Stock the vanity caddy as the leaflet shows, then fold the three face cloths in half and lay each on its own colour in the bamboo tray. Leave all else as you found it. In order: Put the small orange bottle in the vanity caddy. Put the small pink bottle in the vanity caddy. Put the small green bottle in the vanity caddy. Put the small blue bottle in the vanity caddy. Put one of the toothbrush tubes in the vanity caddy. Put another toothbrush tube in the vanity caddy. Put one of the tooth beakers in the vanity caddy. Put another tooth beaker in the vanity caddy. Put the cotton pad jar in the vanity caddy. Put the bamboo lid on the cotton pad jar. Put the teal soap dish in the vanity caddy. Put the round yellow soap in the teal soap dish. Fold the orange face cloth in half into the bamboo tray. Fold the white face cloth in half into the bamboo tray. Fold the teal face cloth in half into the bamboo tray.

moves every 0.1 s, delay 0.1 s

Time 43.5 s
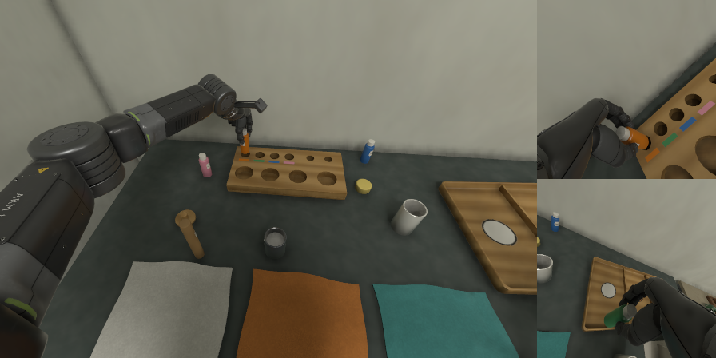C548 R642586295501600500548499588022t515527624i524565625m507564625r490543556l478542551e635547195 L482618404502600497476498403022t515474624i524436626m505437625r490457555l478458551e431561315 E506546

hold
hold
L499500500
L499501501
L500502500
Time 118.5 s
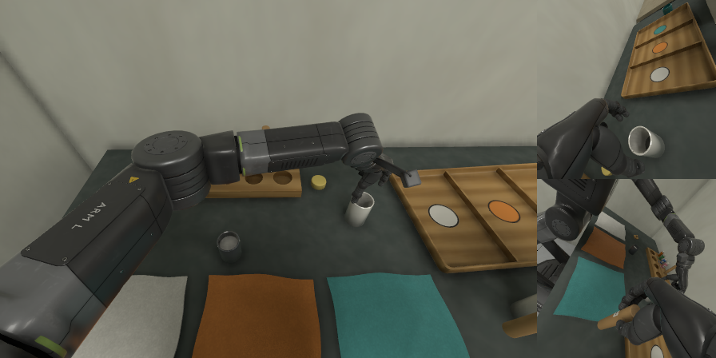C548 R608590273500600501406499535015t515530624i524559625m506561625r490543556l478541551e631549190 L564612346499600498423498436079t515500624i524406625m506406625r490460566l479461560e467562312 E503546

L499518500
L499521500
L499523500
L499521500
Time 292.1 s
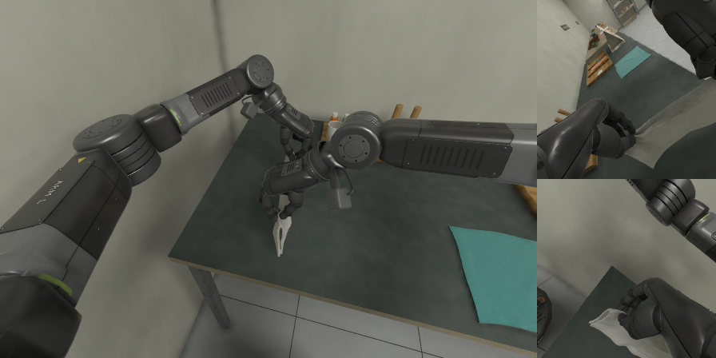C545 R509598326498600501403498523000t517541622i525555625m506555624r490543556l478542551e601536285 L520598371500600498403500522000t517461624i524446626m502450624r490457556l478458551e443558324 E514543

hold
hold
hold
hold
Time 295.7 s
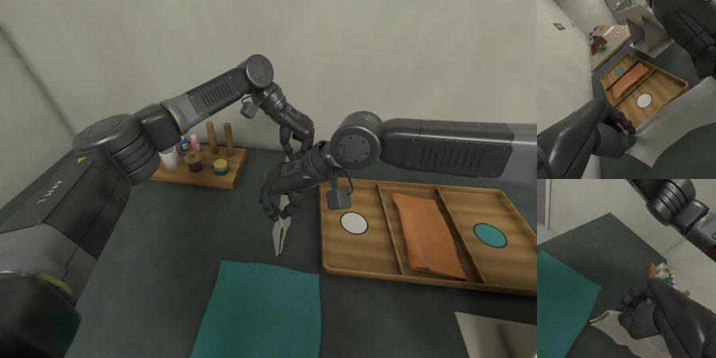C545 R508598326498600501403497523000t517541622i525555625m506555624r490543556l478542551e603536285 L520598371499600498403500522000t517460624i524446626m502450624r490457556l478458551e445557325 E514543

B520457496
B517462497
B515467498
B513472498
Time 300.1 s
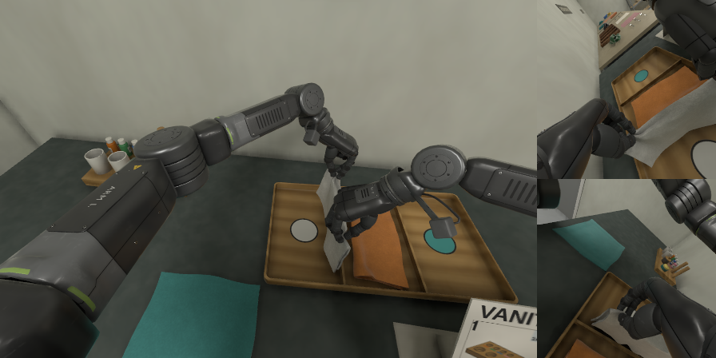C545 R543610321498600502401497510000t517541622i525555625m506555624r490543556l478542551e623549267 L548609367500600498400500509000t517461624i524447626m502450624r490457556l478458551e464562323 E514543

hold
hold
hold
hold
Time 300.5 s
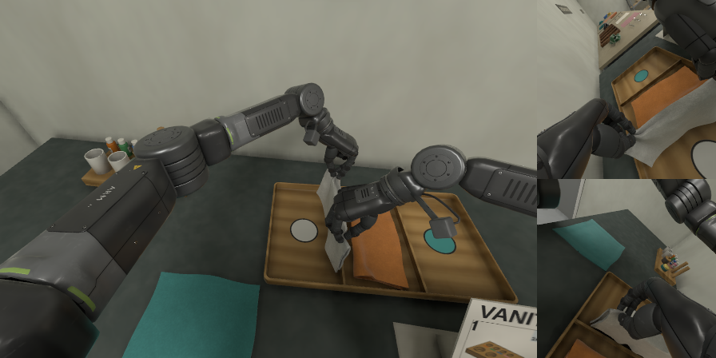C545 R543610321498600502401498510000t517541622i525555625m506555624r490543556l478542551e623549267 L548609367500600498400500509000t517460624i524447626m502450624r490457556l478458551e463562323 E514543

hold
hold
hold
hold
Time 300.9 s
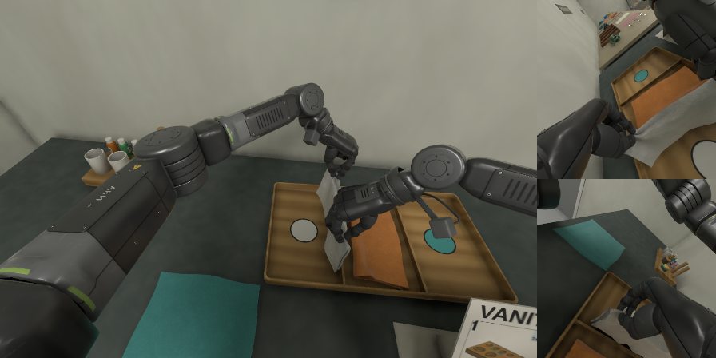C545 R543610321498600502401498510000t517541622i525555625m506555624r490543556l478542551e623549267 L548609367500600498400500509000t517461624i524447626m502450624r490457556l478458551e464562323 E514543

hold
hold
Re499495501
Re497485503
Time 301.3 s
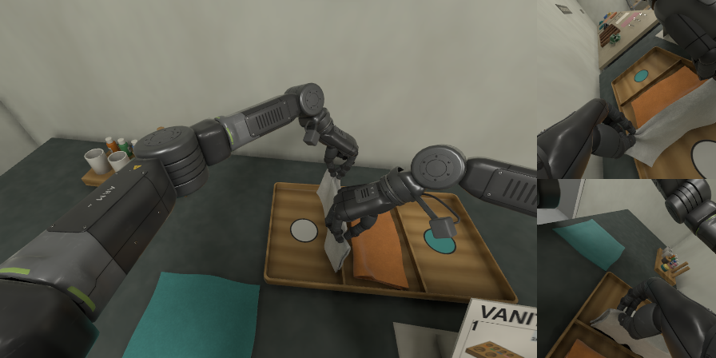C545 R543610321498600502401498510000t517541622i525555625m506555624r490543556l478542551e623549267 L548609367500600498400500509000t517460624i524447626m502450624r490457556l478458551e463562323 E514543

Re495476504
Re494474504
Re494474505
Re492476504
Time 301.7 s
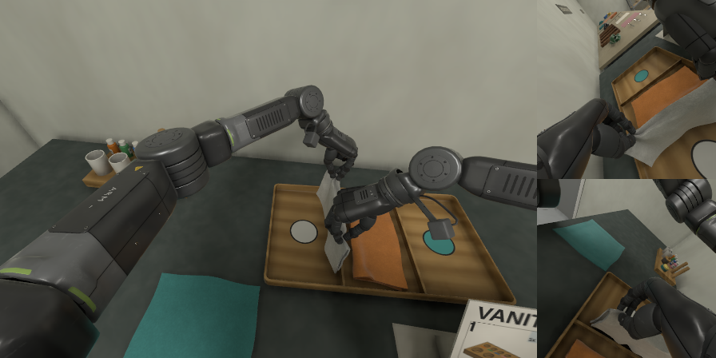C545 R543611322498600502401497510000t517541622i525555625m506555624r490543556l478542551e621540269 L548610368500600498400500509000t517460624i524447626m502450624r490457556l478458551e464562323 E514543

hold
R499497500e496491502
hold
hold
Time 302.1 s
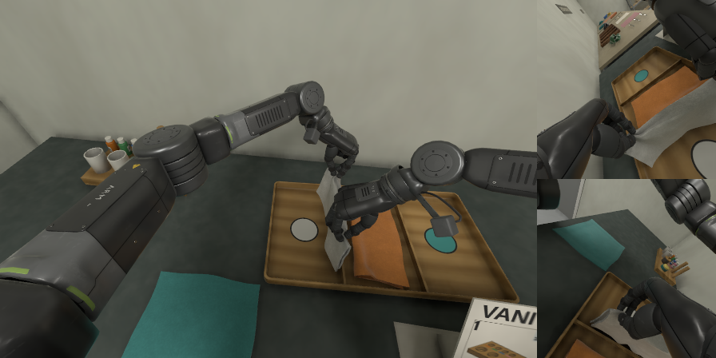C545 R543609321498600502401497510000t517541622i525555625m506555624r490543556l478542551e619533269 L548608367500600498400500509000t517460624i524447626m502450624r490457556l478458551e463561323 E514543

hold
hold
hold
hold
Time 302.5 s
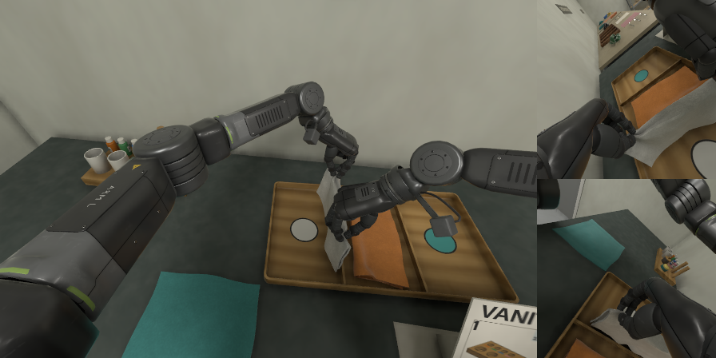C545 R543609321498600502401498510000t517541622i525555625m506555624r490543556l478542551e619534269 L548608367500600498400500509000t517460624i524447626m502450624r490457556l478458551e463562323 E514543

L503501499
R499499499 L508503498
R499500499 L512506497
R499501500 L512509497
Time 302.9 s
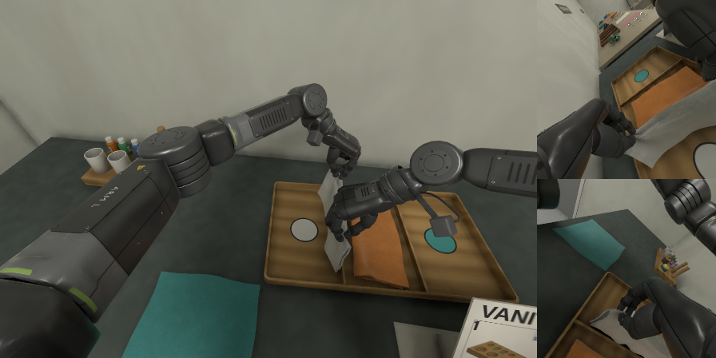C545 R543609321498600502401498510000t517541622i525555625m506555624r490543556l478542551e619534269 L551610367500600498400500509000t517461624i524447626m502450624r490457556l478458551e467562323 E514543

R498503500 L507513498
R497504500 L501514500
R495505500 L496512500
R492505500 L494509499501500499500
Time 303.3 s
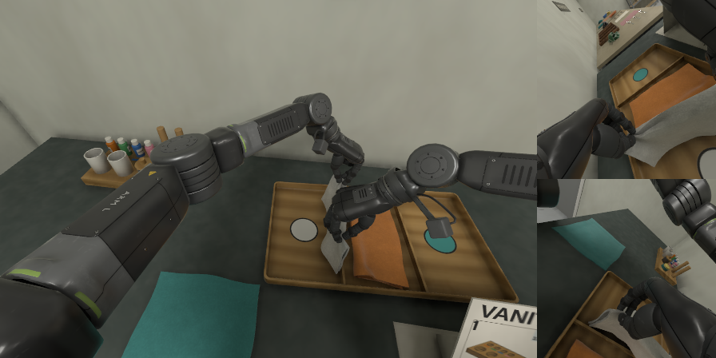C545 R542611322498600502401497510000t517541622i525555625m506555624r490543556l478542551e618535270 L553615367500600498400500509000t517461624i524447626m502450624r490457556l478458551e469565321 E514543

R489505500500500499500 L488504500501500498500e487502502
R487505500500500498500 L482501501500500498500
R486505500500500497500 L478500502500500497500
R485507499500500497500 L478503502500500497500
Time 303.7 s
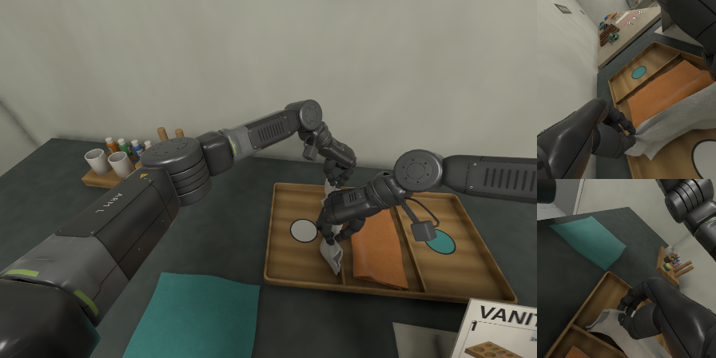C545 R537615322500600501400500510000t517541622i525555625m506555624r490543556l478542551e615535274 L547618367502600499400502509000t517461624i524447626m502450624r490457556l478458551e462567323 E514543

R485506500500500497500 L479503502500500497500
R486507500500500496500 L481503502499500497500
R487507500500500496500 L482505501499500496500
R487507500500500497500 L482507501500500496500
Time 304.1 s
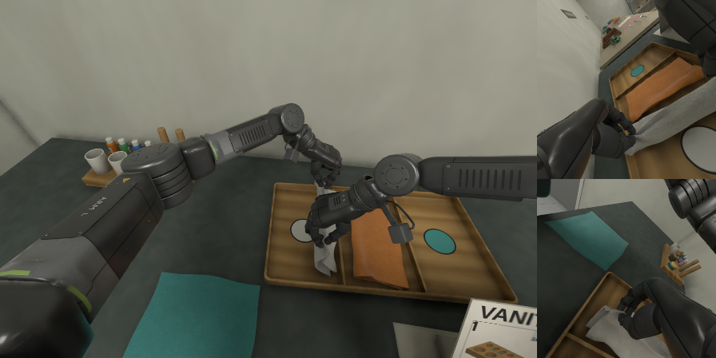C545 R532618323505600501401505510000t517541622i525555625m506555624r490543556l478542551e609534279 L540620368507600498401507509000t517460624i524447626m502450624r490457556l478458551e454571322 E514543

R488508500500500497500 L482508501500500496500
R488510500500500496500e482496512 L483508501500500497500
R487511500500500496500e480497513 L485509501500500497500
R486512500500500496500e480497512 L486509500499500496500
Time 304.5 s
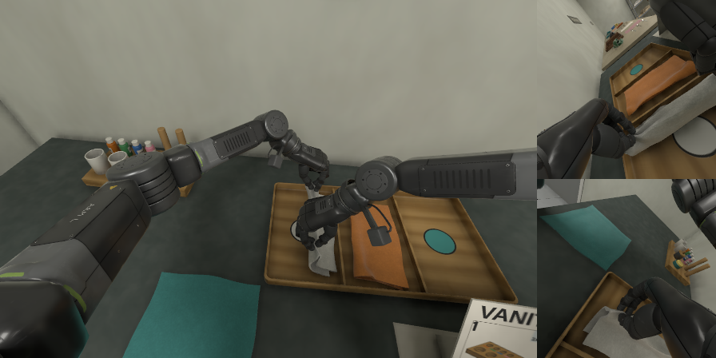C545 R528622323510599501401510509000t517541622i525555625m506555624r490543556l478542551e602533284 L534624369512599498401512509000t517460624i524447626m502450624r490457556l478458551e447575321 E514543

R487512500500500497500e480500512 L486510500499500496500e488509497
R488512500500500497500e481501511 L487511500500500497500
R489508500500500497500e484501509 L490506501500500497500
R492508499e487502507 L493506500500500498500
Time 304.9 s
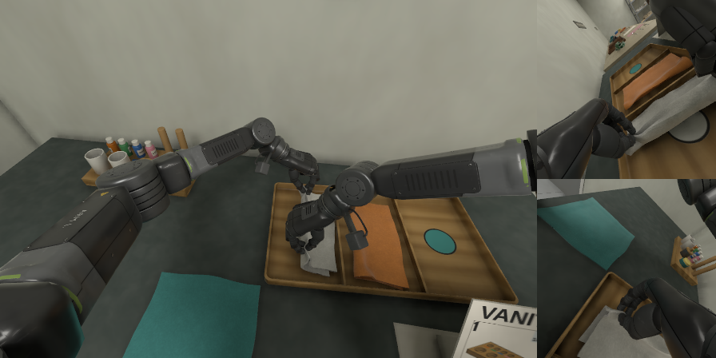C545 R523628324515599500401515509000t517541622i525555625m506555624r490543556l478542551e595533288 L529628369517599497402517509000t517460624i524447626m502450624r490457556l478458551e443578320 E514543

R496504499500501499500e493503504 L497503500
Re498501501
hold
L500498499
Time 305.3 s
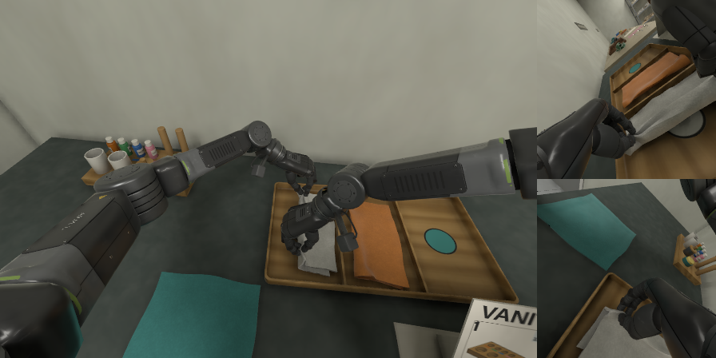C545 R522628323516599500402515510000t517541622i525555625m506555624r490543556l478542551e593532289 L528629369518598497402518509000t517460624i524447626m502450624r490457556l478458551e442578319 E514543

hold
R500500498 L499499499500500499500
R498502499500500499500 L497501499
R494505500500500498500e493506505 L493504500500500498500
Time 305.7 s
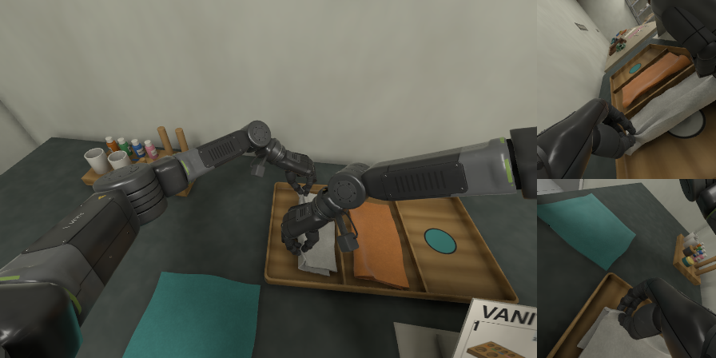C545 R522629324516599500402516510000t517541622i525555625m506555624r490543556l478542551e592532289 L527629369518598497402519509000t517460624i524447626m502450624r490457556l478458551e441579319 E514543

R490507500500500497500e490510507 L491507500500500497500
R488509500500499497500e489513507 L489508501500500497500i496516493
R487510500500500497500e490516507 L489509500500500497500
R487509500500500497500e491516506 L489507500500500497500
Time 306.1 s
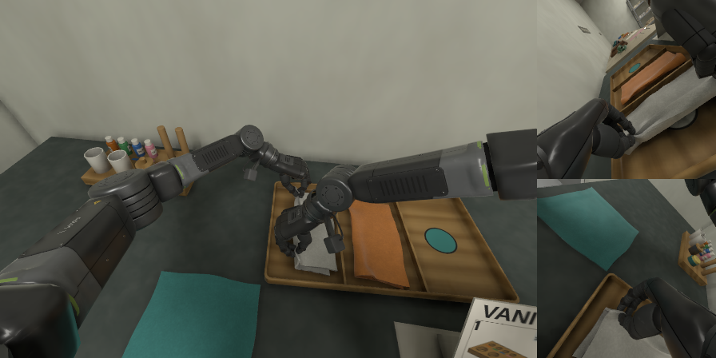C545 R517632324520598500402520510000t517541622i525555625m506554624r490543556l478542551e588536292 L523632369522597497403523509000t516460624i522446626m502450624r490457556l478458551e438581318 E514543

R488511499500500497500e490518506 L489508500500500498500
R488510499e491518505 L490507501500500498500
R489508500500500499500e493516504 L493506501
R492506500t502523490e495513503 L495505501500500499500
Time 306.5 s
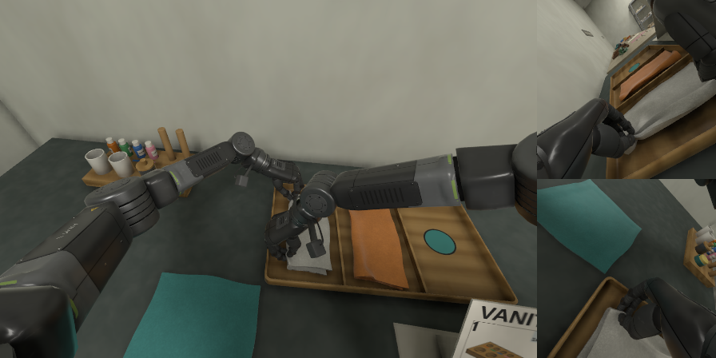C545 R513637325523597499403523509000t517541622i525555625m506554624r490543556l478542551e585544294 L519636370525597496404526509000t516459624i521446626m502450624r490457556l478458551e437584316 E514543

R496503499e497507502 L497502500
R499500498500500500500e499502500
Rm499488494e500501500
Ri495486495
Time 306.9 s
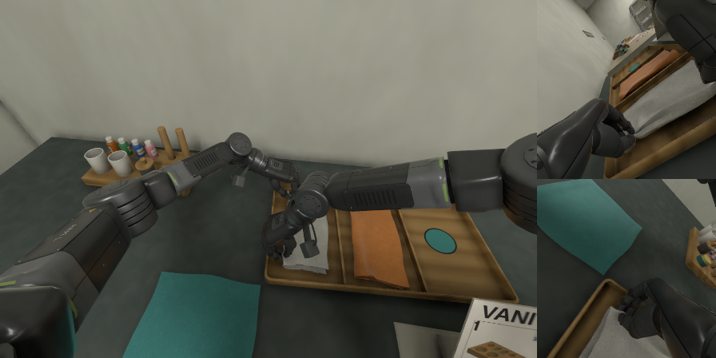C545 R511638325523597499403523510000t517541623i525555625m506555624r490543556l478542551e584546295 L519636370526596496404526509000t516459624i521446626m502450625r490457556l478458551e436585316 E514543

hold
Rt502523489
Ri497485494m499488494
L501500499
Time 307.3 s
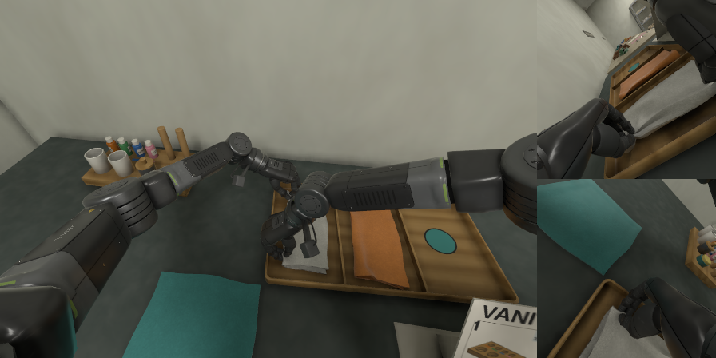C545 R511638325523597499403523510000t516541623i523555626m505554624r490543556l478542551e584545294 L518636370526596496404526509000t516459624i521446626m502450625r490457556l478458551e436584316 E514543

Rt502522490i498487494m500489494l500500501 Lt502477489i499516493m503510494r500499500
Rt501511495i499494497m501496497r500500503l501499503 Lt500489495i501507496m504502497r500502502l501501502
Rt500497500i500504499m502505500r500497505l501497507 Lt499504500i501496499m505492500r500502506l501502505
Rt499491501i500507500m501508501r500497508l501498504 Lt497510501i499491500m503488501r500503507l501502507
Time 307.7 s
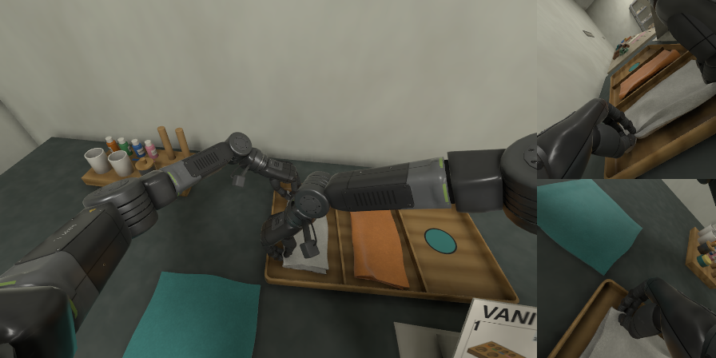C545 R511638325523597499403523509000t516540623i524556625m505555624r490542559l479541554e584545294 L518636370526597496404526508000t518459623i524445626m505447624r490459558l479460553e436584316 E514543

Rt499490502i500507500m501509501 Lt496512501i499491500m502489501r500501507
Rt499491502m501509502r500500504l500500502 Lt497510501i500492500l500500504
Rt500497501i500502500m501510502r500500502l500500503 Lt499505500i500497500m501498500l500500502
Rm501510503r500500502l500500502 Lt501500500i500501500r500500501
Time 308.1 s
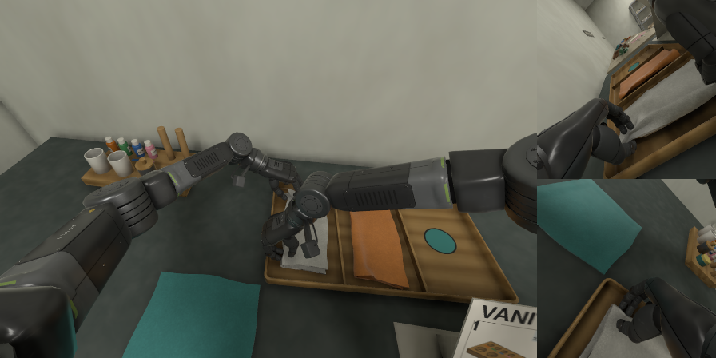C545 R512637325523597499403523510015t515530625i524563625m506558624r490540565l479539558e584545294 L518636370526597496404526509020t514471624i524436625m506436625r490460565l479461559e436584316 E514543

Rm501510502l500500502 Lt501498500r500500501
Rm501511503
Rm501511503
Rm501512503
Rm501512503
R497496499 L499496499
R497489499m501512503e505504498 L498489500500500501500
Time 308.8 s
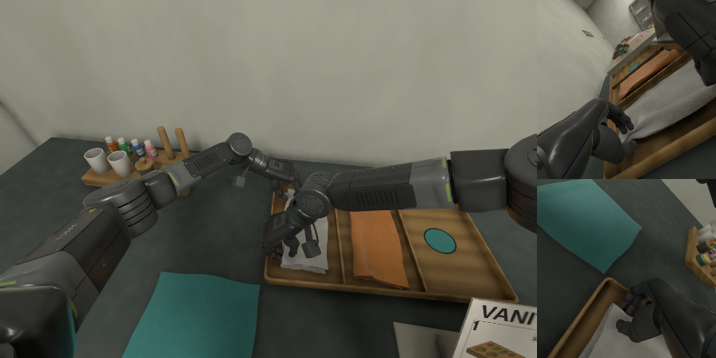C545 R512637325523597499403523510015t515531625i524563625m506560624r490540566l479539560e584545294 L518636370526597496404526509017t515469624i523438626m507437625r490460566l479461560e436584316 E514543

R497480499500499502500i500499500m501512503e511502496 L498480500500500502500
R498473499501500504500m501508502e513496495 L498472500501500503500
R500469499501500505500m500497500e514490494 L499470499501500505500
R501466500501500506500m499491498 L500466499501500506500
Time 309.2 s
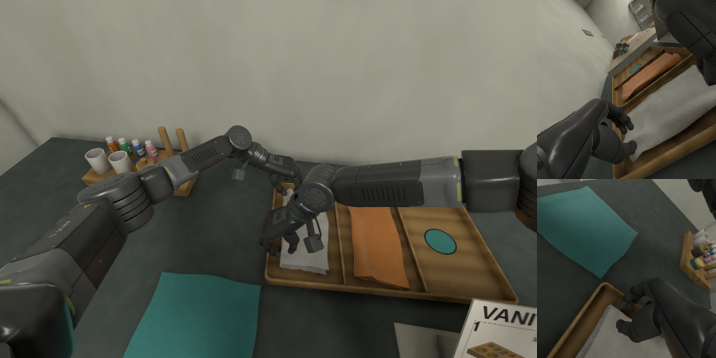C545 R511629324520598500402519510021t515531625i524562625m507572627r490540566l479539560e590543292 L518628370523597497403523509017t515469624i523438626m507437625r490460566l479461560e434579318 E514543

R501467499500500506500m499491498 L500466499501500507500
R501467499501500507500 L500467498500500507500
R500467498501500507500 L499468499500500507500
R500467499500500506500e513491492 L499468499500500507500
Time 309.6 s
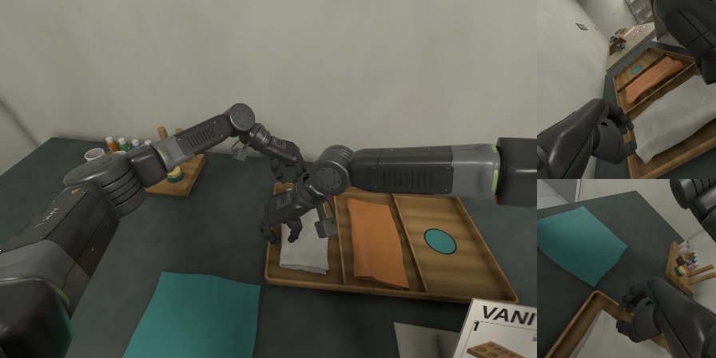C545 R511616325510599501401510510016t515531625i524562625m506563625r490540566l479539560e596540289 L517615370513599497401513509017t515469624i523438626m507437625r490460566l479461560e433570320 E514543

R500467499500500506500e511492493 L499467499501500507500
R501468499501500506500e512493492 L500468498501500506500e504475506
R501472498501500506500e511497493 L500471498501500506500
R501476499500500505500e509496494 L500474499501500505500
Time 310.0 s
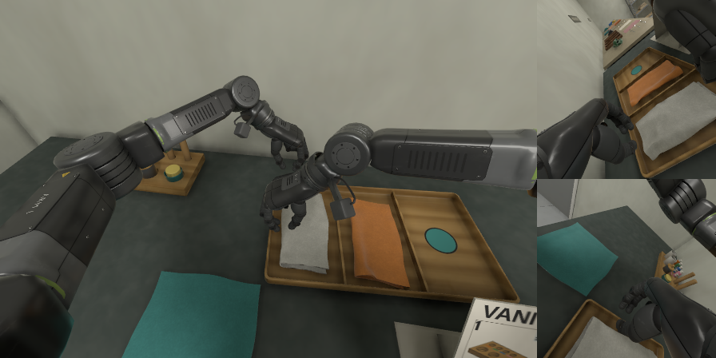C545 R511602324502600502400502510016t515531625i524562625m506563625r490540566l479539560e601537285 L516602370504600499400504509017t515469624i523438626m507437625r490460566l479461560e434560322 E514543

R501486499499500503500 L500485498
L500492499
L500496499
hold
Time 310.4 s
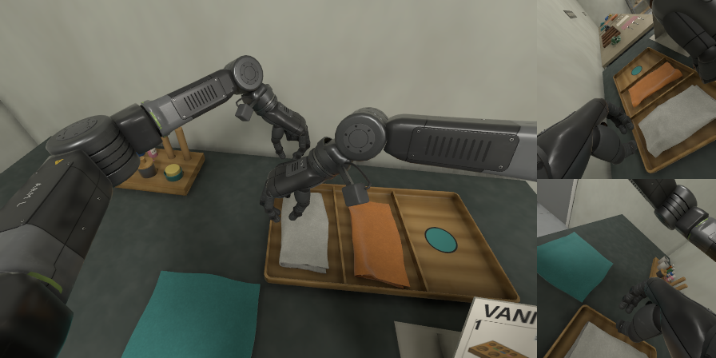C545 R510597324498600501401498510016t515531625i524562625m506563625r490540566l479539560e602536285 L516596370500600499400500509017t515469624i523438626m507437625r490460566l479461560e434557323 E514543

hold
L500499499
hold
B495502501
B486505503
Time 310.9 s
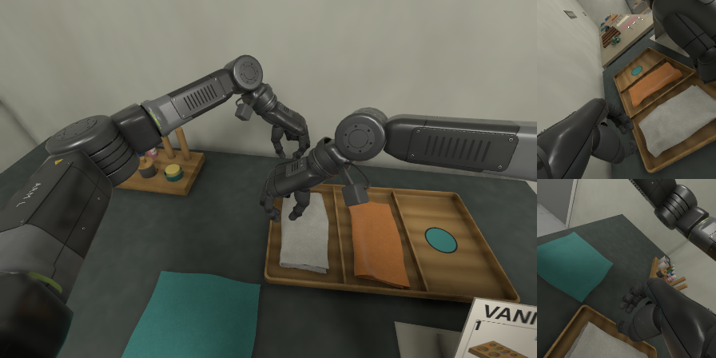C545 R510597324498600501401498510016t515531625i524562625m506563625r490540566l479539560e602536284 L516596370500600499400500509017t515469624i523438626m507437625r490460566l479461560e434557322 E514543

R499498497501500500500 B474509505
B463513507
B454517508
L498498497500500500500 B446520510
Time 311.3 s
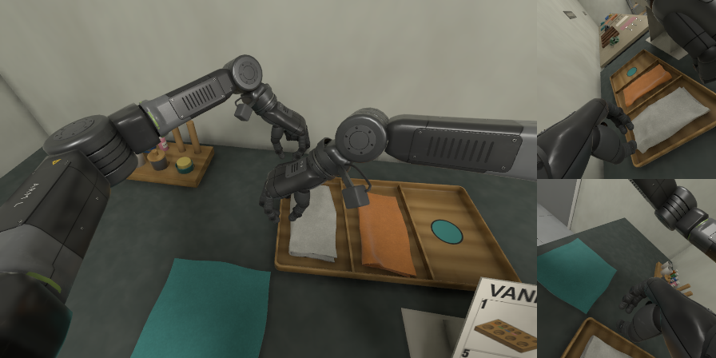C545 R510597323498600502401497510016t515531625i524562625m506563625r490540566l479539560e602535284 L516596369500600499400500509017t515469624i523438626m507437625r490460566l479461560e433557322 E514543

B440522511
B438522512
B437522512
B436522512
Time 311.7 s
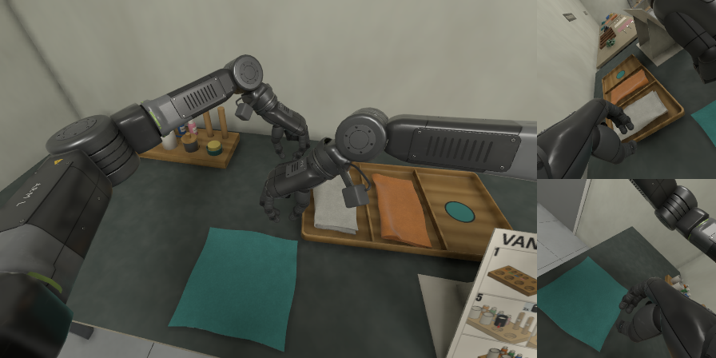C545 R510597324498600502401498510016t515531625i524562625m506563625r490540566l479539560e602535284 L516596370500600499400500509017t515469624i523438626m507437625r490460566l479461560e435557323 E514543

B440522511
B446520510
B453517509
B461514507
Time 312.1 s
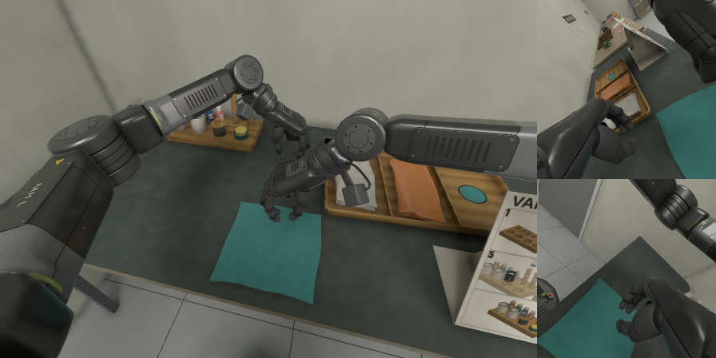C545 R511597325498600502401498510016t515531625i524562625m506563625r490540566l479539560e603536286 L516596371500600499400501509017t515469624i523438626m507437625r490460566l479461560e436558324 E514543

B471510505
B483506503
hold
hold
